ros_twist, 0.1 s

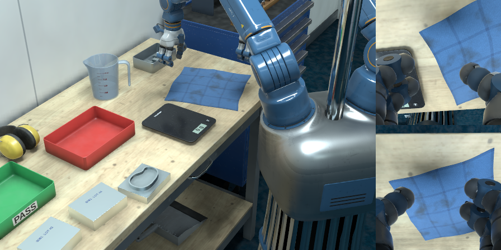R 491 90 176, -1 0 -100, -66 75 0, 50, tips 0 -37 116, 15 36 117, -15 36 117. L 538 372 167, 0 2 -100, 66 -75 -1, 45, tips 0 34 115, 15 -33 117, -15 -33 117. Camera -1267 688 1093, 81 -17 -56, -21 -98 -1

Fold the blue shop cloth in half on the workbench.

right_twist: {linear: {x: 0.037, y: 0.034, z: -0.112}, angular: {x: -0.02, y: 0.00, z: 0.59}}
right_gripper: {position: 0.033}
right_thumb: {thumb_x: 0.000, thumb_y: 0.101, thumb_z: -0.032}
right_index: {index_x: 0.000, index_y: -0.097, index_z: -0.022}
right_middle: {middle_x: 0.000, middle_y: -0.097, middle_z: -0.022}
left_twist: {linear: {x: 0.193, y: -0.066, z: -0.095}, angular: {x: 0.00, y: -0.03, z: 0.65}}
left_gripper: {position: 0.024}
left_thumb: {thumb_x: 0.000, thumb_y: -0.095, thumb_z: -0.037}
left_index: {index_x: 0.000, index_y: 0.085, index_z: -0.025}
left_middle: {middle_x: 0.000, middle_y: 0.085, middle_z: -0.025}
